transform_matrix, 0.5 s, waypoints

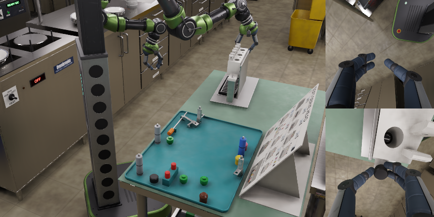R 654 -58 1071, -1 3 -100, -93 37 2, 22, tips 0 -19 145, 12 17 146, -12 22 146. L 249 227 911, 19 1 -98, -98 -4 -19, 20, tips 0 19 145, 12 -18 147, -12 -18 147. Base. Camera -266 -1610 1772, 25 82 -51, 96 -29 0
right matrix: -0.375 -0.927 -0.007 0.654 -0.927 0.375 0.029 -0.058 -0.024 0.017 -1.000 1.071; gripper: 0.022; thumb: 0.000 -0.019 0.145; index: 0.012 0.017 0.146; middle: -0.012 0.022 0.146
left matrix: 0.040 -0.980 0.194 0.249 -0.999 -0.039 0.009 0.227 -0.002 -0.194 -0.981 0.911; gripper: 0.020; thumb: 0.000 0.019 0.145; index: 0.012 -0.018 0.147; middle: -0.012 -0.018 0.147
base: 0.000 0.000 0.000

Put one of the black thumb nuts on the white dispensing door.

right matrix: -0.375 -0.927 -0.006 0.654 -0.927 0.374 0.028 -0.057 -0.024 0.016 -1.000 1.058; gripper: 0.006; thumb: 0.000 -0.009 0.142; index: 0.012 0.012 0.144; middle: -0.012 0.012 0.143
left matrix: 0.040 -0.980 0.193 0.250 -0.999 -0.039 0.010 0.228 -0.002 -0.193 -0.981 0.910; gripper: 0.021
